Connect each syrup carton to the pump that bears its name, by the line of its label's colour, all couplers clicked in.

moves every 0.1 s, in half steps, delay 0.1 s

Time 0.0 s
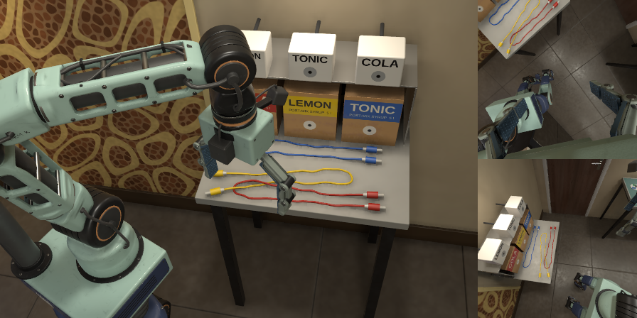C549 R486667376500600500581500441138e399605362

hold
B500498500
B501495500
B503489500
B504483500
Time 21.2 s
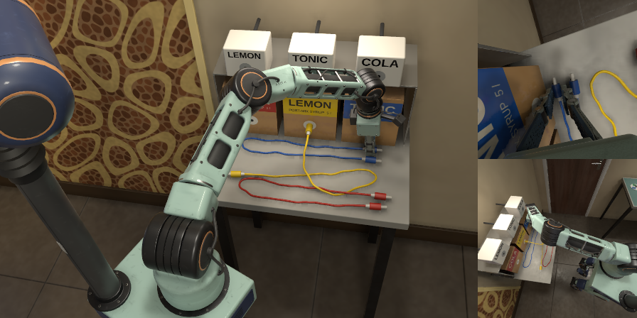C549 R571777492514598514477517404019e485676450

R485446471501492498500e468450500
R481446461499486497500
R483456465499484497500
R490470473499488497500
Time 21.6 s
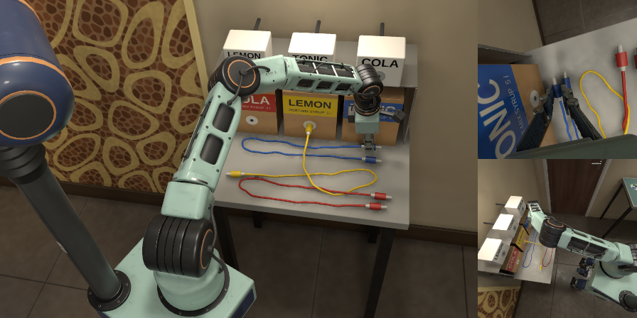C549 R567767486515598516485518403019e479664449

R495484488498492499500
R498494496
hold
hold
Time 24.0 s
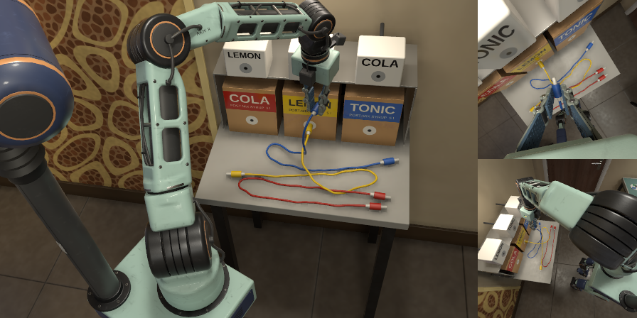C549 R527717483504599512587502452019e452625429

R489482560497466498500
R497490558496470500500
R504500550497480501500
R505504540500488500500
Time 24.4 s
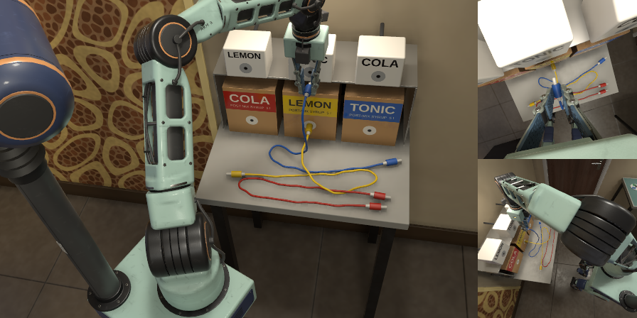C549 R525713496503600509596500474019e457631434

R505504528e507520516
R503502520
hold
R501498503
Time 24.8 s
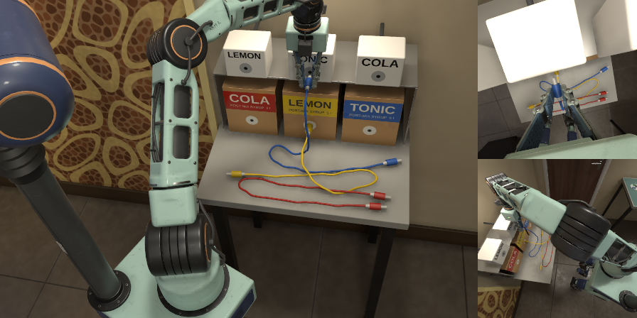C549 R526714501503600509597500477019e459634437

hold
R500500500
hold
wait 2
R501500507
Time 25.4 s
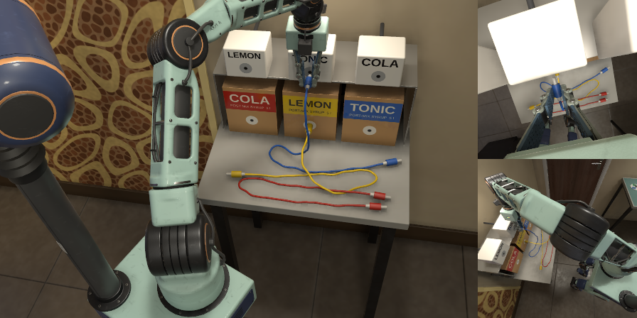C549 R526714501503600510597500477019e459634437

R501500514
R503500515
R504498514
R504496516
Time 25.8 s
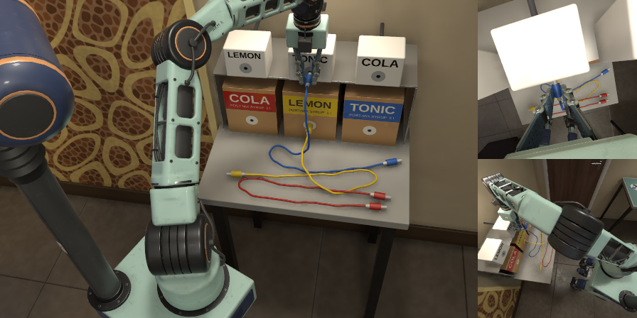C549 R527714504503600509597500477019e460636438

R504498521
R505498524
R506498526
R506498526
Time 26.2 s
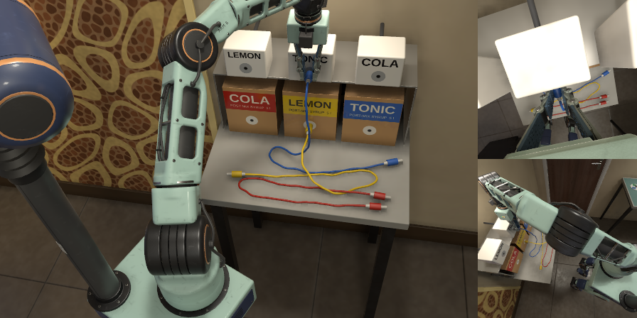C549 R528713507502600508597500477019e463640441

R506498526
R504498521505500499500
hold
R503498511
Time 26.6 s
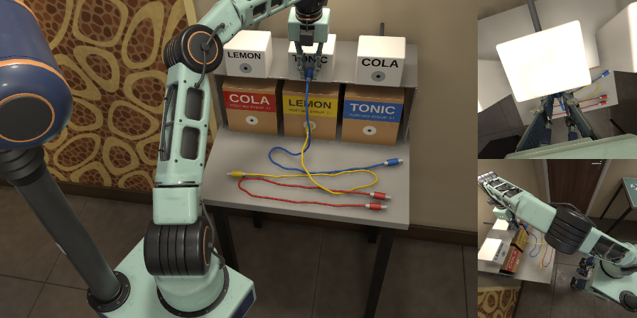C549 R528713508502600507597500477019e465641441

R500500504
R498498499
R498498496
hold
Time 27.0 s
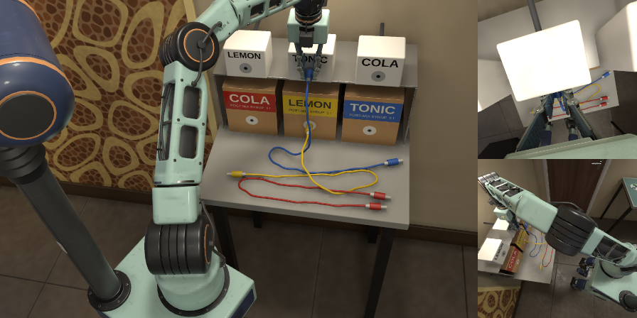C549 R528714508503599510597500477019e463638440

hold
R499498497500500500515
R498498496500500500513
hold
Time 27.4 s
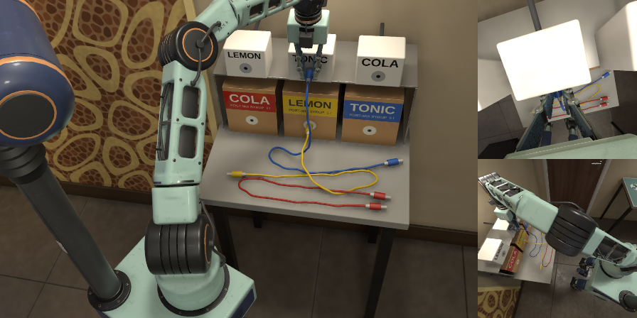C549 R528713507503599510597500477030e462638440

R500500500
hold
hold
hold
R499482495
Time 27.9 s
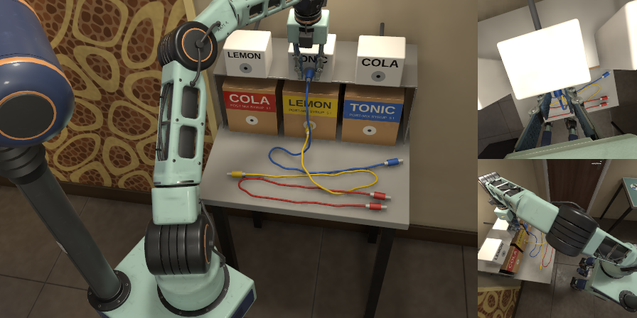C549 R528713507503599510597500477032e462638439

R500464488
R514462476501508498500e494484487
R534474464504518498500e495482485
R557482452506526494500e501480482
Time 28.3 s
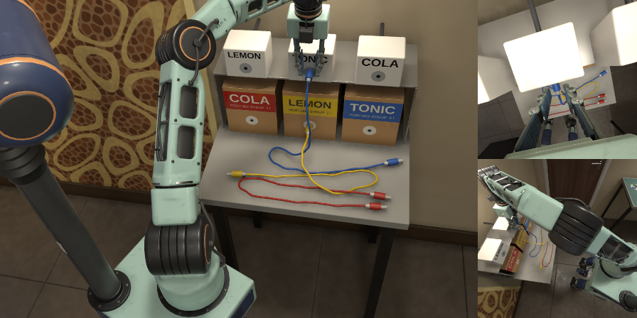C549 R529707504504599510596499473032e461634437

R573486440507530492500e505480482
R582496434507534492500e509484484
R585506436507536492500e514490492
R587522439507536492500e517500498
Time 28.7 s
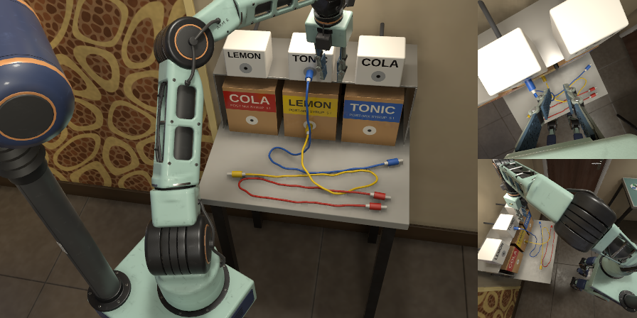C549 R545705491512598514587496451032e463631433

R585538445505536491500e519510506
R579560455506538490500e519524515
R568578470508538491500e516534525
R554590487508536491500e513544533
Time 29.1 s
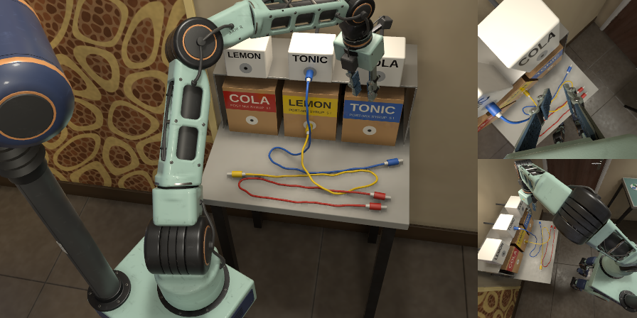C549 R563715480522597514570495429032e468635436

R545598498506536490500e509552537
R538604506506536490500e509562540
R534606508508534491500e509568540
R531608506508536491500e508574539
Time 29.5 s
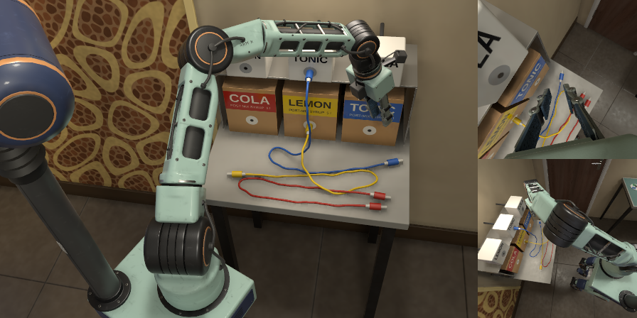C549 R573739479532594511545495411032e471648444

R529604505508536491500e508574534
R527600509507532492500e510578531
R527590509507528492500e511574525
R521572507506524494500e506562517
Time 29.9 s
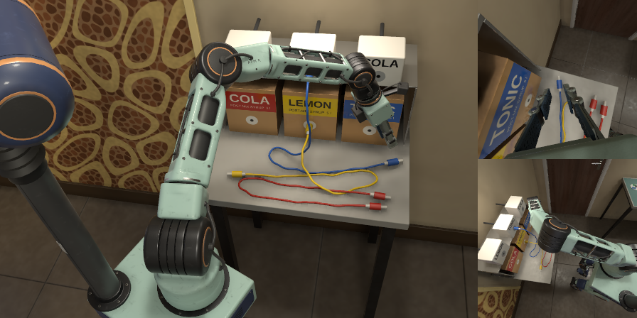C549 R579758480539592507524497403032e474665451

R513554505505516496500e505548512
R508534502504508498500
R504522500
hold
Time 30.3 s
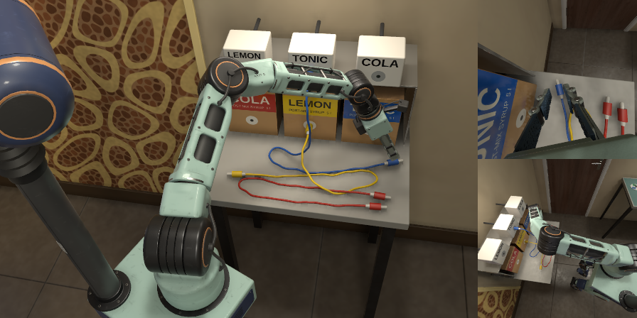C549 R582769480542591505513500401032e475672453

hold
R500500500
hold
hold
R500510500
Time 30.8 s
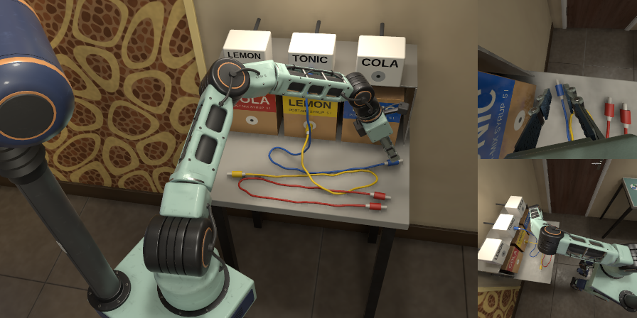C549 R582769480542591505514500401032e475672453

R499522497
R499530497
R499532497
R501528498
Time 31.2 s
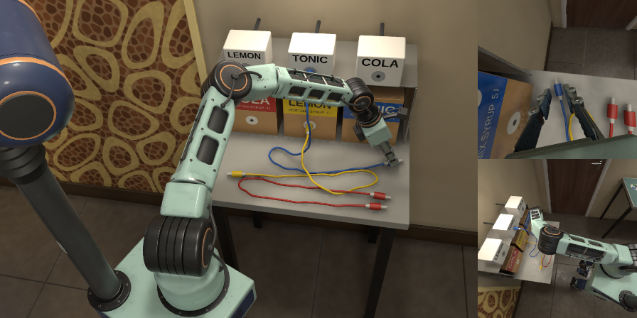C549 R582775480542591505514500401032e476675453

R501524498
hold
hold
hold
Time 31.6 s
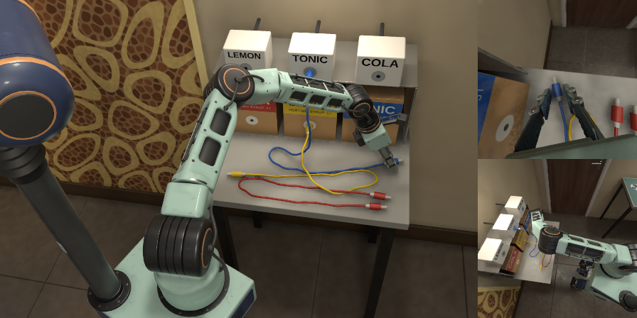C549 R582778479542591505514500401032e477676453

R500500500500502500468
hold
hold
hold
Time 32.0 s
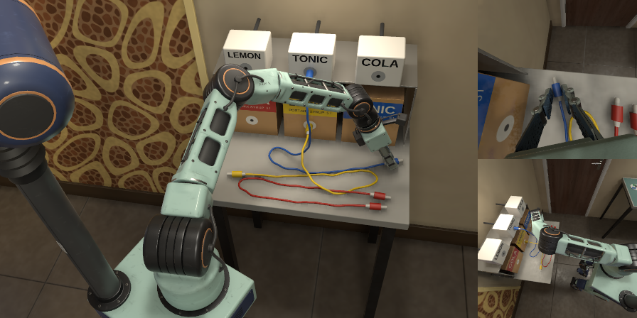C549 R582778479542591505513500401019e477676453

hold
hold
R498492499
R495476497500498500500
R493456496500496500500
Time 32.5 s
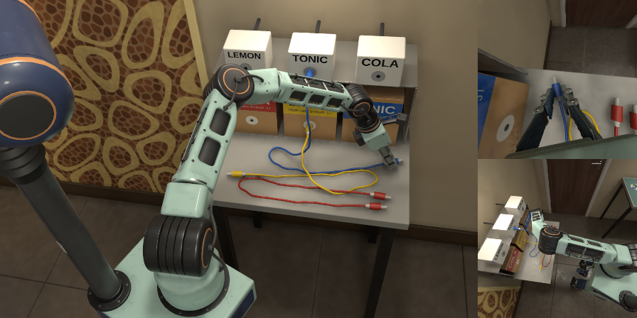C549 R582777479542591505513500401019e476674453

R490444494500490500500e485456494
R491446492500488500500
R492462493498488499500
R495478497497492501500
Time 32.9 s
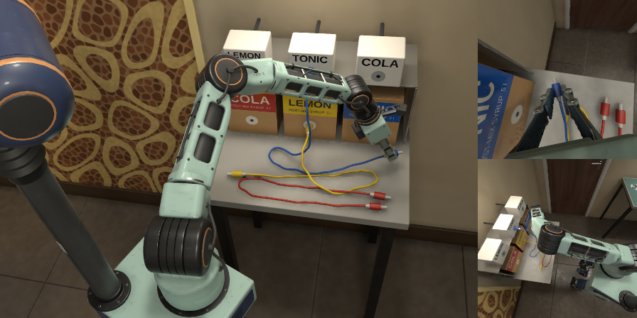C549 R580766478542590509520500402019e474665451

hold
R500498500500500500500
hold
hold
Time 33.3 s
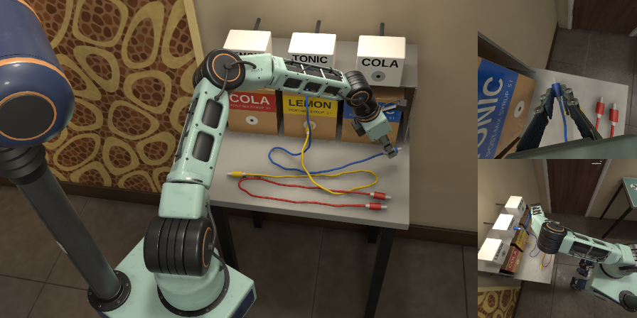C549 R580764478542591509522499403019e473664451

R495498497500492500500
R491496495500484500500
R486492492500474500500
R482490492502466501500
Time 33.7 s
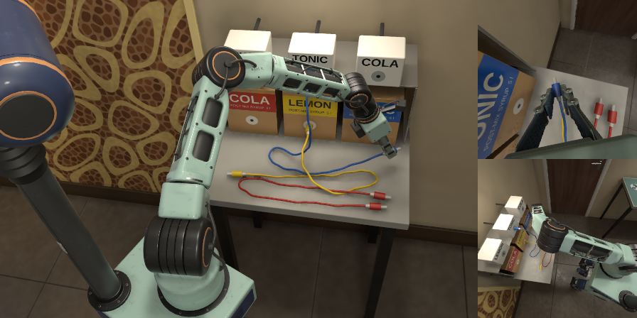C549 R578763477541590514534499406019e474658448

R477492492502464501500
R475494495499462502500e523450467
R475496500499460502500e521460471
R476500502499460502500e526466471
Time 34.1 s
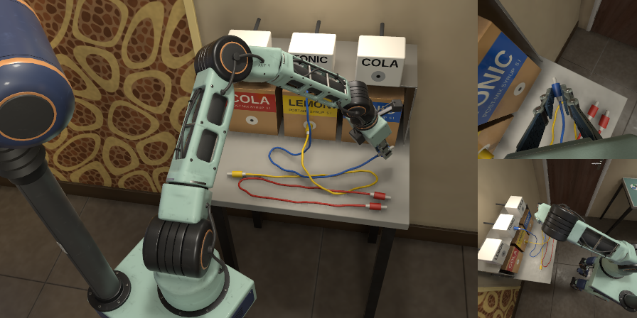C549 R573762476536590523555500417019e479647441

R478502506500460500500e530472471
R481502510500462500500
R483504513499462502500
R487504515499460502500
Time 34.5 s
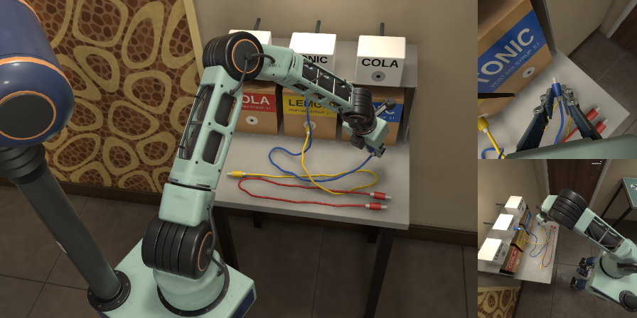C549 R569763478526591533579499439019e485643436

R492506518502460501500
R495508520502462501500
R499508522500464500500
R501508523500466500500
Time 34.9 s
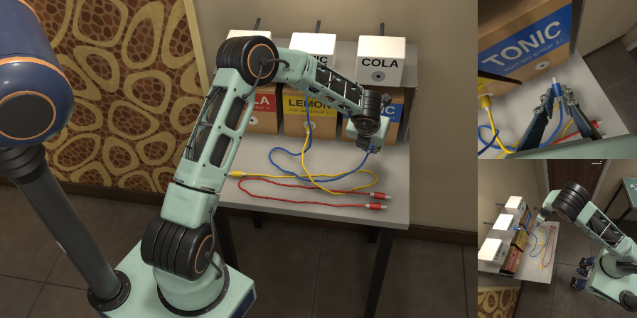C549 R567764482516591539592500461019e492644434

R504504525502476501500
R506504526502486501500
R505504524e500520512
R504502518501498498500
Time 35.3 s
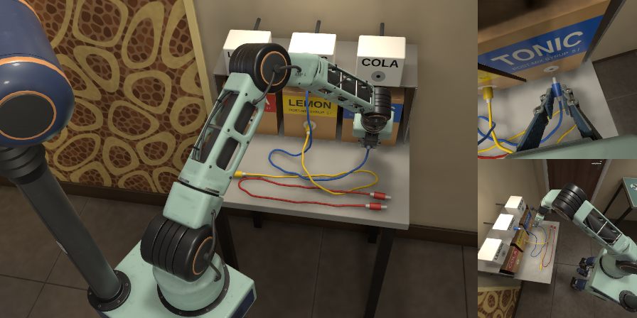C549 R568765488510591541597500476019e495649435

R501500510
hold
hold
hold
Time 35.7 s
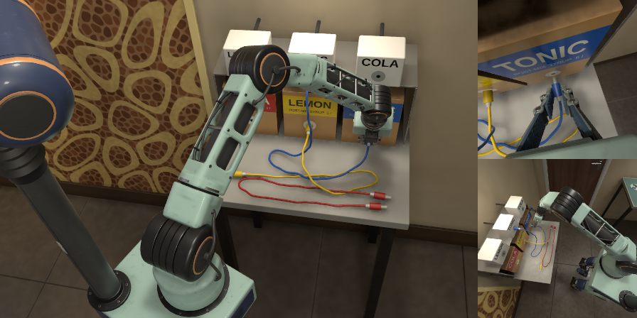C549 R569765489510590542597500477019e495650435

hold
R503502506497500501500
R506502510496500500500
R505504515
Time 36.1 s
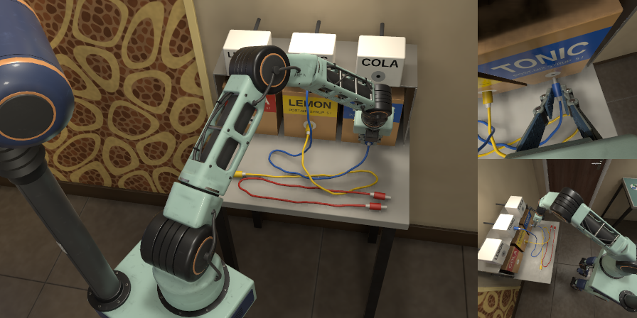C549 R569766491510591540597500477019e495651436

R505502515
R504500516
R506500522
R507502527
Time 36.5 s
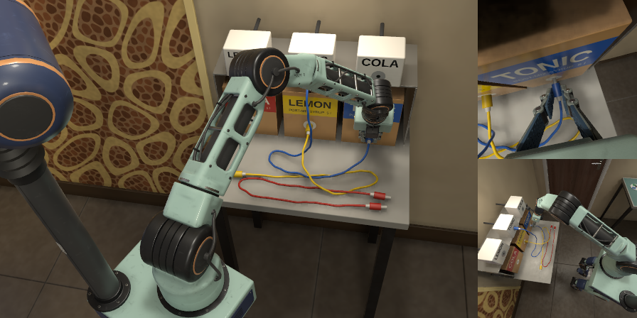C549 R570766494510591540597500477019e495654437

R507502527
R507500525
R507500525
R507500520
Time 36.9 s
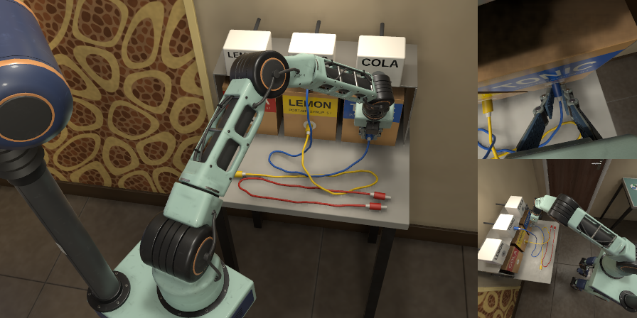C549 R570766496509592539597500477019e495656438

hold
R506500510
R504500505
R503500499
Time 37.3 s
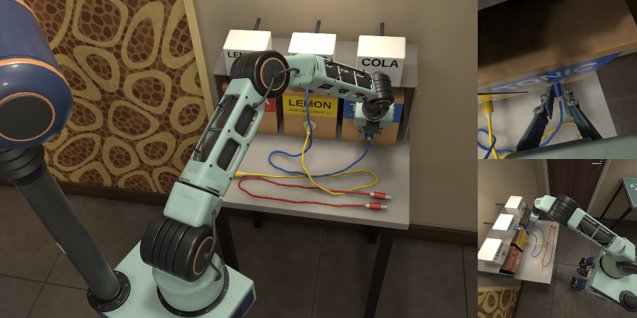C549 R570766496510591539597499477019e495655438

R500500496
hold
hold
R500498496499500502514
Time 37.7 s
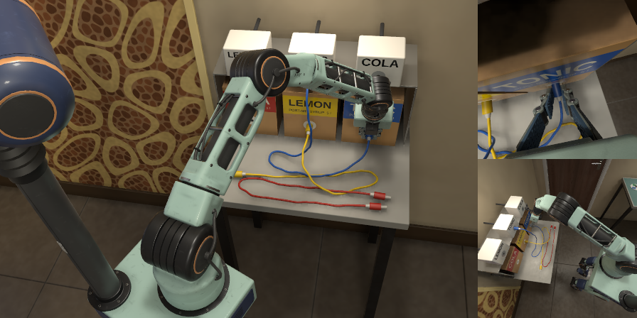C549 R570766496510591540597499477019e495654438

R500498496499500502513
R500500496500500500500
R500500500
hold
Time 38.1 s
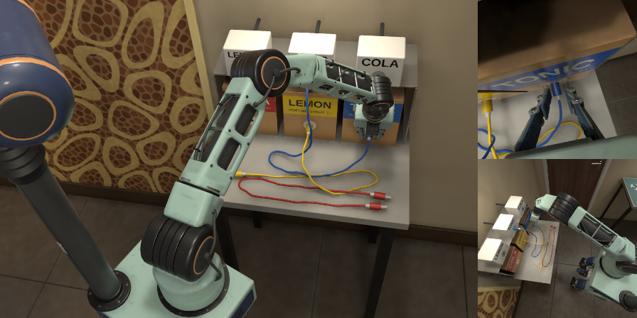C549 R570766495510591540597499477032e495654438

hold
hold
R497482489500502500500
R495464476500504500500
R493456468500516500500
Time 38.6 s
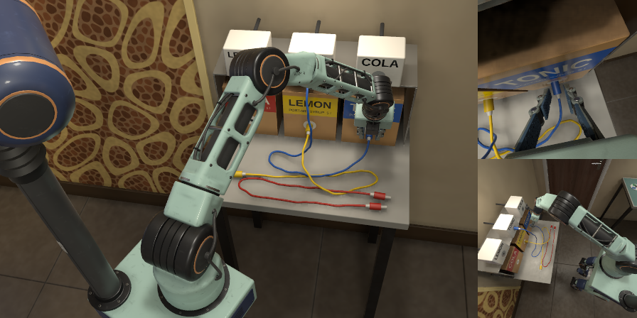C549 R570762493511591540597499475032e494650436

R489460466500530500500
R489462464500538500500e448458498
R489462459500538500500
R487466454500538500500
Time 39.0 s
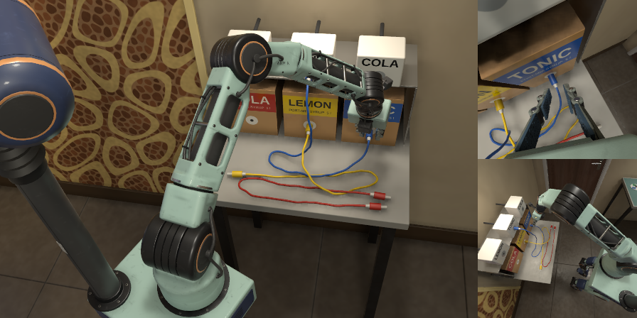C549 R567752483522591536586500449032e484640435

R487472451500538500503
R486480448497540501500
R486486448497540501497
R487490446500540500500
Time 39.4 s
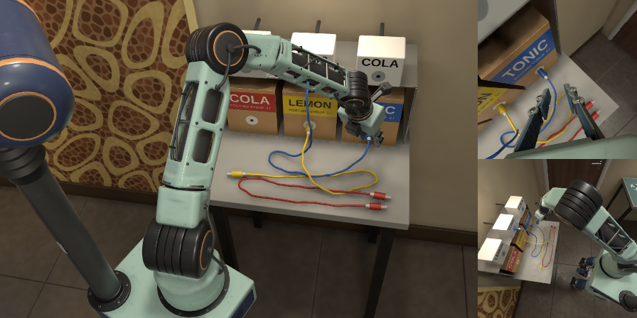C549 R564748472531591528567500426031e474634433

R489494443500538500496e456492505
R490500444498538499500
R491506447498538499500
R489514447499538502500
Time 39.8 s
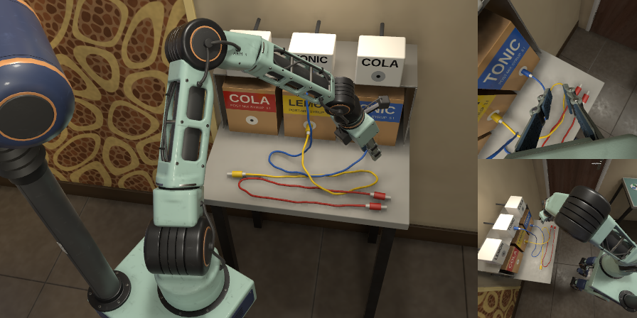C549 R562748461538590520547500412029e466632434

R488520445499540502500
R488528449498540499500
R489532455498538499503
R493538459500538500503
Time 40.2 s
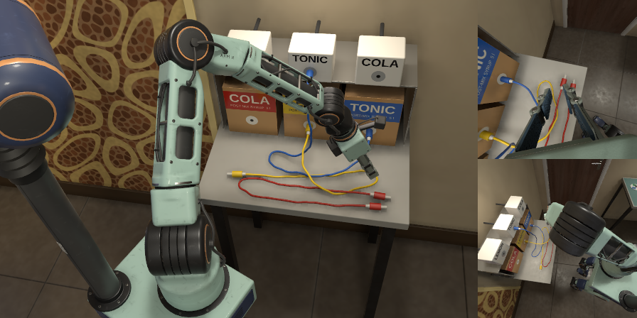C549 R559754449542591506515500401032e460637439

R498544467500538500503
R501548473498538499495e481568545
R500548484498534499500e482570543
R496542491500526500500e488558533
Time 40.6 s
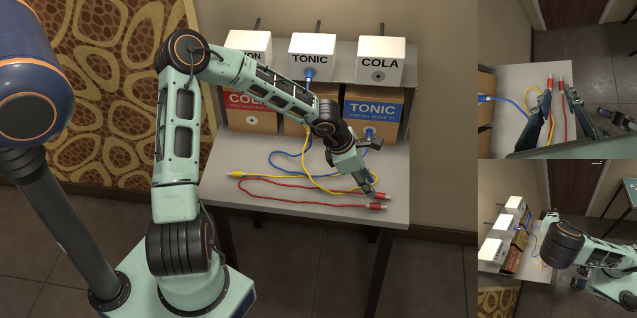C549 R559763444542591496491499400027e457650447

R499532495500518500500
R499524497500510500500
R500518500
hold
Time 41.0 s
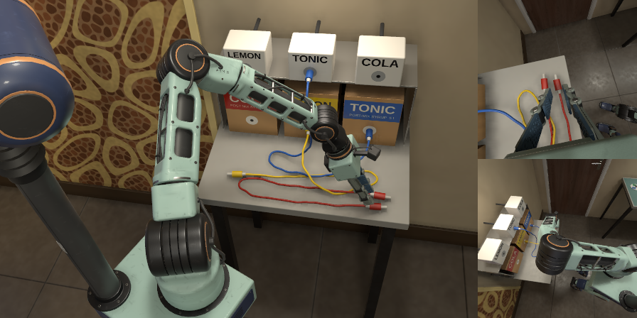C549 R558769443542590492482499402027e456656451

hold
hold
hold
hold
R507510495
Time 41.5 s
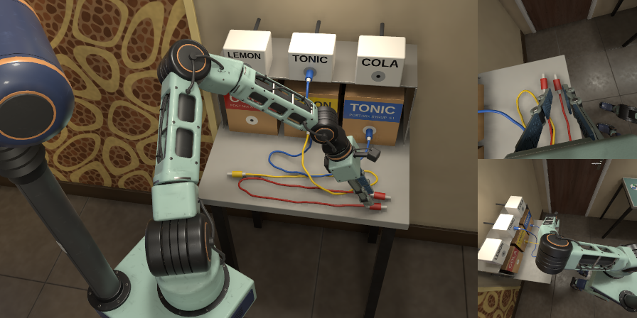C549 R558769443542590492483499402027e457656450

R514520492
R511528493
R505530499
R500528500
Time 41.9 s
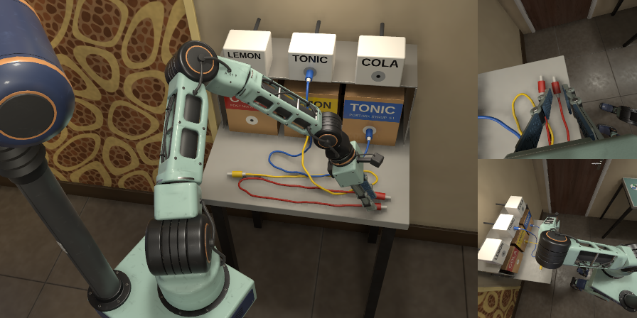C549 R560775442542591492482499402027e461658451

R500524500
R507514499
R512506500
R507500499
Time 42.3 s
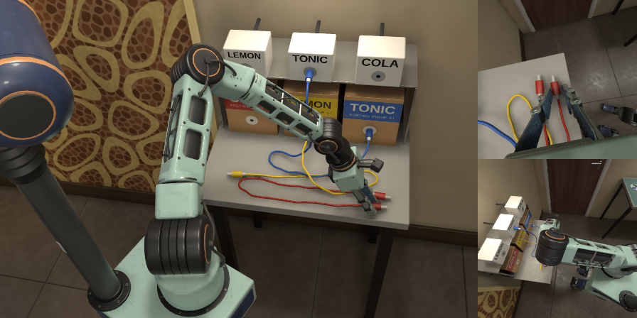C549 R562778442542590492483499402027e464660451

hold
hold
R500500500500500500473
hold
